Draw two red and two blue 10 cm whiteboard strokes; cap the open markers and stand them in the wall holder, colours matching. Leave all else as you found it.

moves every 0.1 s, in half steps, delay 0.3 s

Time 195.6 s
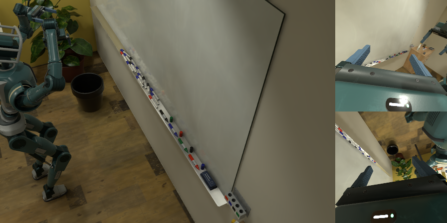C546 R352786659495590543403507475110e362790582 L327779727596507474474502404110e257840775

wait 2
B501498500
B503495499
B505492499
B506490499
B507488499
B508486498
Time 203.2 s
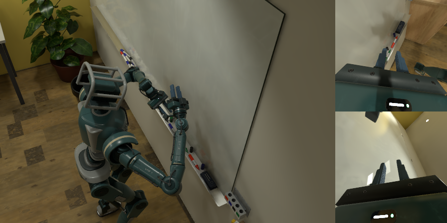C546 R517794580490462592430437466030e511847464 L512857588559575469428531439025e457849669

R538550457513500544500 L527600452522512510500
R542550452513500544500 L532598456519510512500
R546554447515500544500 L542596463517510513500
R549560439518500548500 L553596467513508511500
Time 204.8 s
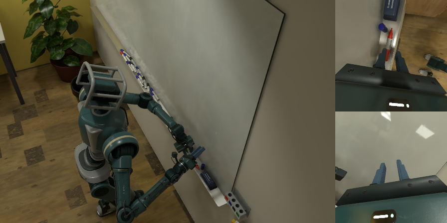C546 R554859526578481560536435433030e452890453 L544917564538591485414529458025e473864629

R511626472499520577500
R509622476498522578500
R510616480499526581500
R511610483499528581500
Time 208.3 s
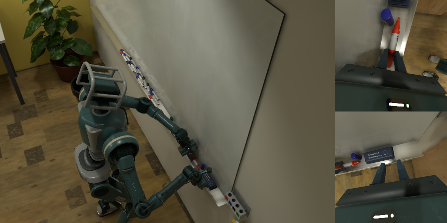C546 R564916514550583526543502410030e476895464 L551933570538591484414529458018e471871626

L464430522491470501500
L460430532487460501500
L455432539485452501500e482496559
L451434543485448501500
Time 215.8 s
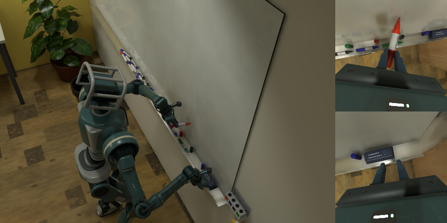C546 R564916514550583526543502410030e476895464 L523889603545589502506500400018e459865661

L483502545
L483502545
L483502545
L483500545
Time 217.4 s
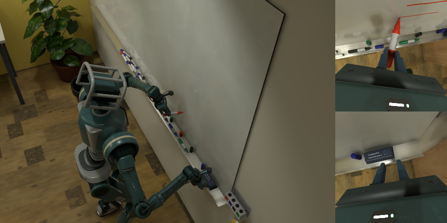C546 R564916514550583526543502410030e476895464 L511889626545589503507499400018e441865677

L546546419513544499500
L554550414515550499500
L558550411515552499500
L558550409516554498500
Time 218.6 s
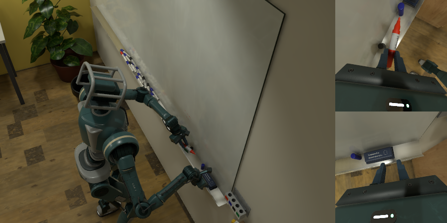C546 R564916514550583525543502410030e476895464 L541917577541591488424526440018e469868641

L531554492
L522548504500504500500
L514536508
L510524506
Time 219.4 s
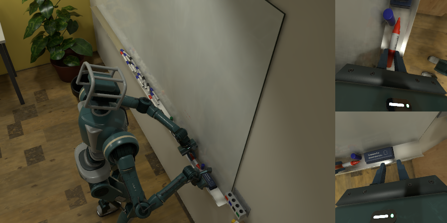C546 R564916514550583526543502410030e476895464 L551934570539591485415529456018e471872625

hold
hold
hold
hold
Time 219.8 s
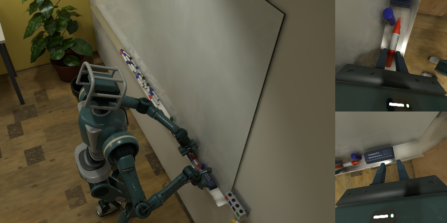C546 R564916514550583526543502410030e476895464 L551934570539591485415529456024e471872625

L498494499
L496486499
L493466497
L485452501
L474446518
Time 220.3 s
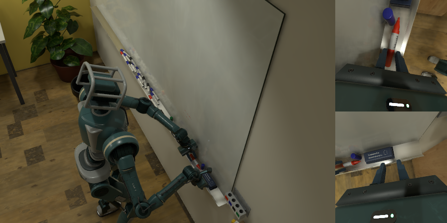C546 R564916514550583526543502410030e476895464 L551933570539591485415529456024e471871626

L462454543500500500504
L452470576
L444484601
L441494616500500500497
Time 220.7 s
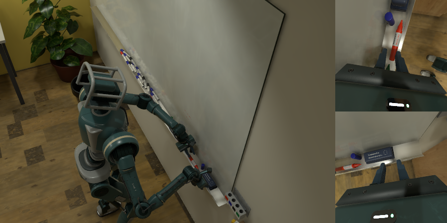C546 R564916514550583526543502410030e476895464 L546923574539591485415529456027e470868636

L439496620
L436498623501502503500
L438498624
L438500622
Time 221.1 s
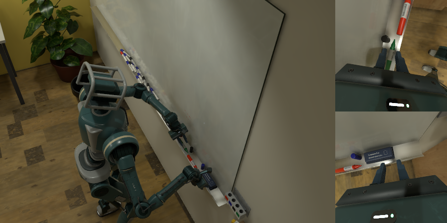C546 R564916514550583526543502410030e476895464 L534920597540590485415530456025e459867660

L443500615
L452500597
L464500576
L478500547
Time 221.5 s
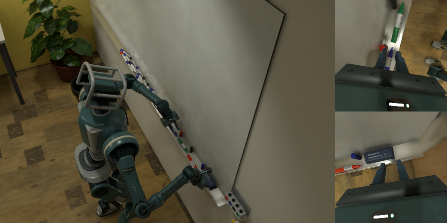C546 R564916514550583526543502410030e476895464 L521920622539591485415529457025e440864678

L488500525
hold
hold
hold
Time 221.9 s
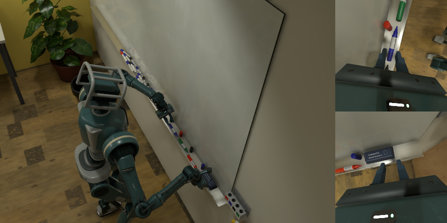C546 R564916514550583526543502410030e476895464 L515919633539591485415529457025e431863683

L504514501500502500500
L507530503
L510550502
L514560503
L513554505
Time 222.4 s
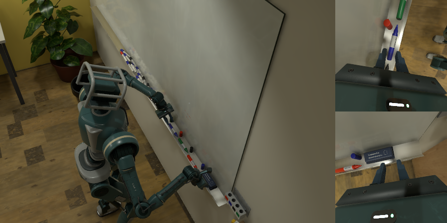C546 R564916514550583526543502410030e476895464 L516921634539591485414529457025e431864683

L513540505
L509524504
L506514502
L502510501
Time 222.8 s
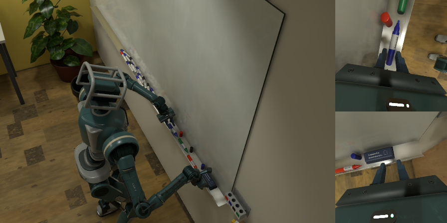C546 R564916514550583526543502410030e476895464 L519932635538591485414529458025e433869680

hold
hold
L500506500500502500475
hold
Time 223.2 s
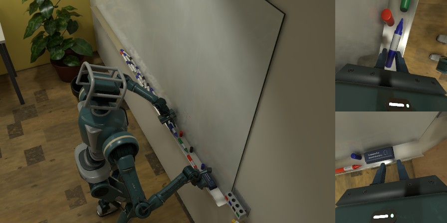C546 R564916514550583526543502410030e476895464 L520934635539591485414529458025e433869680

hold
hold
hold
hold
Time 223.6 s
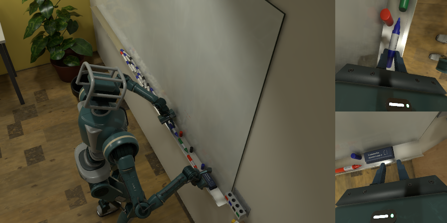C546 R564916514550583526543502410030e476895464 L520934635538591484414529458018e433869680

L496490499
L493472495500498500500
L490450486498492499500
L488442476496482500500
L490446464491470501500
L496454454487460501500
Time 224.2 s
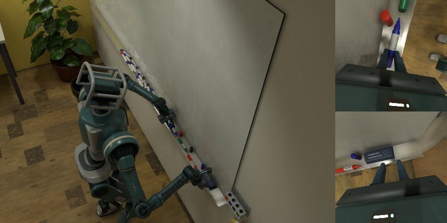C546 R564916514550583526543502410030e476895464 L519931634539591485414529457018e433867681

L499458446485452501500
L501462442485448501500
L502462443485448501500
L502462443485448501500
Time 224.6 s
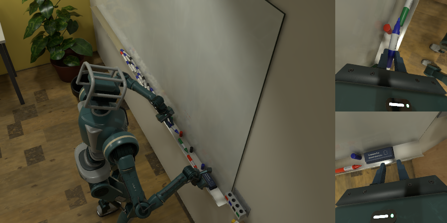C546 R564916514550583526543502410030e476895464 L517920626542590487427525436018e435867680

L500462444483448500500
L498462444483448500500e545508461
L499462446485448501500
L501462447485450501500
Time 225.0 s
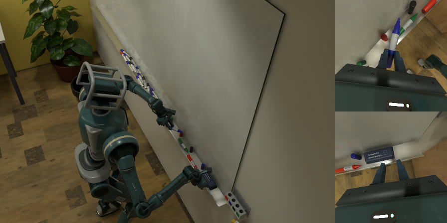C546 R564916514550583526543502410030e476895464 L517912615545589494456516411018e443871673

L508466456487456501500
L516472470489464502500
L526476488494478500500
L530482501496488499500
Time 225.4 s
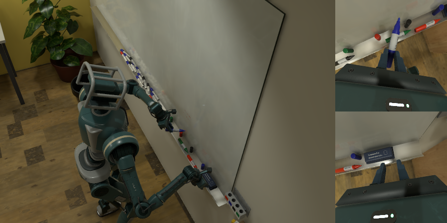C546 R564916514550583525543502410030e476895464 L516904604546589500491505400018e453872663

L526488506498494499500
L515494506
hold
hold
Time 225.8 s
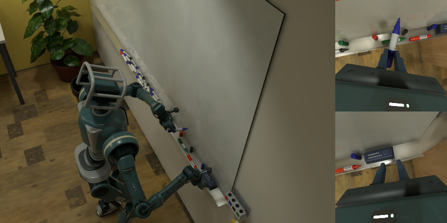C546 R564916514550583526543502410030e476895464 L521899602545589503507500400018e457870659

hold
hold
L504500501
L506500502
L506500502
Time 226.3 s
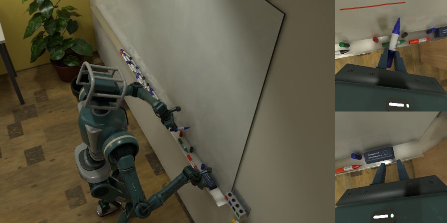C546 R564916514550583526543502410030e476895464 L522899602545589503507500400018e457870659

L506500502
L507500505
hold
hold
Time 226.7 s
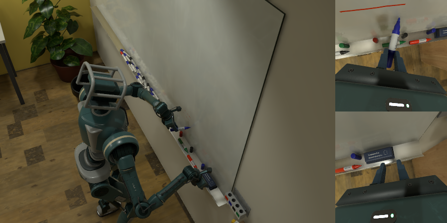C546 R564916514550583526543502410030e476895464 L523899603545589503507500400018e457870659

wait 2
L504500506
L499500513
L495500524
L489500534
L486500542
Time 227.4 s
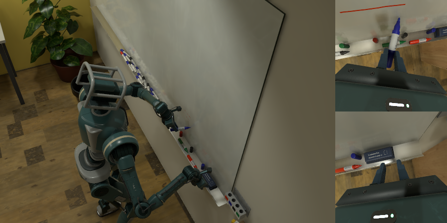C546 R564916514550583526543502410030e476895464 L523899603545589503506500400018e457870660

L484500543
L483500545
L483500545
L483500545
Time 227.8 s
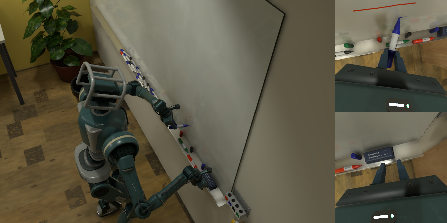C546 R564916514550583526543502410030e476895464 L520899609545589502505500400018e452870666

L482502547
L483500545
L484500543
L486500535
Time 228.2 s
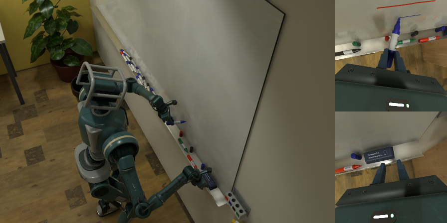C546 R564916514550583526543502410030e476895464 L516899617545589503506500400018e445870672

L491502529
L495500519
L500500511
hold
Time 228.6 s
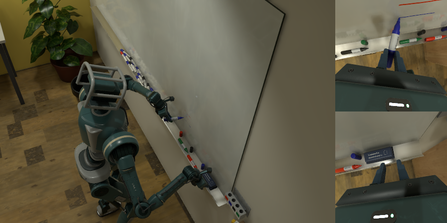C546 R564916514550583526543502410030e476895464 L513899625545589503506500400018e439869677

hold
L493500497
L488502487
L501512458
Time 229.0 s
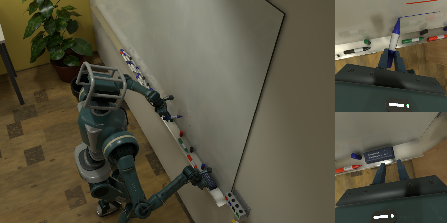C546 R564916514550583526543502410030e476895464 L512899626545589503506500400018e438869677

L520522431
L535530415500498500500
L542532413
L542526430
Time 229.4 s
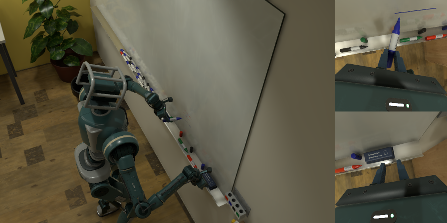C546 R564916514550583526543502410030e476895464 L513901619545589503507500400018e443871673

L537520454498500499500
L525510480
L513504494
hold
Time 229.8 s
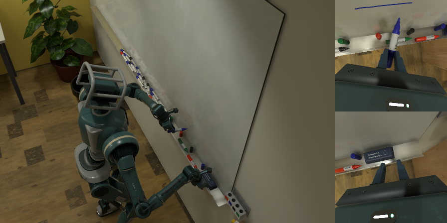C546 R564916514550583525543502410030e476895464 L521907604545589504508500400018e454875660

hold
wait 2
L502500501
L504500501
L506500502
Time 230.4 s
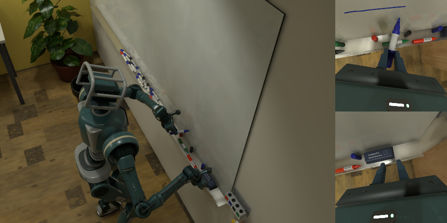C546 R564916514550583526543502410030e476895464 L523907603545589503508500400018e455875659

L505500504
hold
L503500508
L499500513
L493500523
L489500534
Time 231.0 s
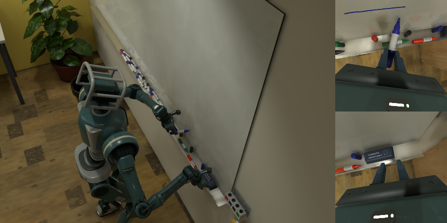C546 R564916514550583526543502410030e476895464 L523907603545589503507499400018e454875660

L487500540
L484500543
L483500545
L482500547
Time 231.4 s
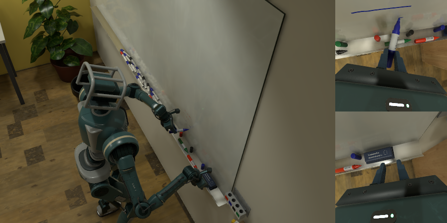C546 R564916514550583526543502410030e476895464 L521907608545589502507499400018e450874664

L483500545
L483500545
L483500545
L484500541
